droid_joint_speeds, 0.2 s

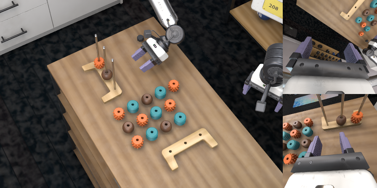R joints 72 72 -116 128 -12 -79 -64, 446 -404 93, 83 -37 -42, -41 -91 0, 53. L joints 92 24 -65 96 94 -115 73, 508 89 385, 0 0 -100, 0 -100 0, 94. Torso joints 356. Camera 1292 206 1516, -44 -31 -85, -58 81 0

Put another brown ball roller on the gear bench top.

[0.07, 0.28, 0.10, -0.43, 0.02, 0.72, -0.04, 0.44, 0.00, 0.00, 0.00, 0.00, 0.00, 0.00, -0.01, 0.00, 0.000]
